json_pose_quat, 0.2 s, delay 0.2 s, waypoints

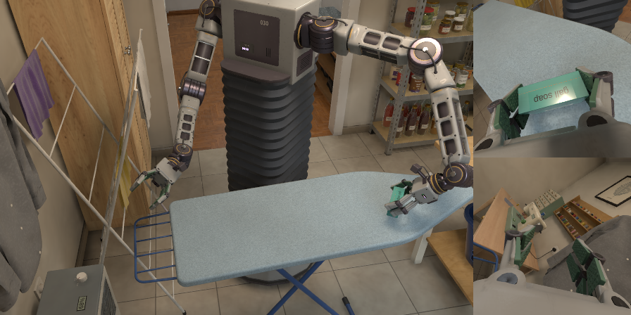R 824 79 1077, 96 27 8, 15 -73 66, 70. L 278 679 946, 10 -69 -72, -99 -16 2, 90. Camera 1422 896 1917, -64 -49 -59, -59 81 -3
{"right": {"position": [0.824, 0.079, 1.077], "rotation": [0.165, 0.594, 0.325, 0.717], "gripper": 0.070}, "left": {"position": [0.278, 0.679, 0.946], "rotation": [0.251, 0.706, -0.599, 0.282], "gripper": 0.090}}

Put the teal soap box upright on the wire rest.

{"right": {"position": [0.773, 0.001, 1.031], "rotation": [0.215, 0.613, 0.212, 0.730]}, "left": {"position": [0.323, 0.615, 0.964], "rotation": [0.222, 0.753, -0.545, 0.293], "gripper": 0.087}}
